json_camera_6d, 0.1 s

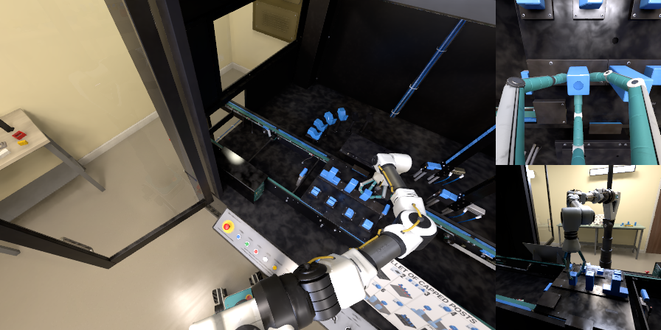R 667 155 1162, 1 57 82, -35 -77 53, 35, tips 0 -26 198, 23 12 199, -17 9 198. Base. Camera 1277, -1 -57 -82
{"arm": {"position": [0.667, 0.155, 1.162], "rotation": [-0.937, 0.293, -0.193, -0.350, -0.770, 0.534], "gripper": 0.035, "thumb": [0.000, -0.026, 0.198], "index": [0.023, 0.012, 0.199], "middle": [-0.017, 0.009, 0.198]}, "base": [0.000, 0.000, 0.000]}

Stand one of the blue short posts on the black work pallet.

{"arm": {"position": [0.668, 0.157, 1.165], "rotation": [-0.941, 0.283, -0.185, -0.338, -0.777, 0.531], "gripper": 0.020, "thumb": [0.000, -0.011, 0.194], "index": [0.007, -0.005, 0.192], "middle": [-0.009, 0.003, 0.195]}, "base": [0.000, 0.000, 0.000]}
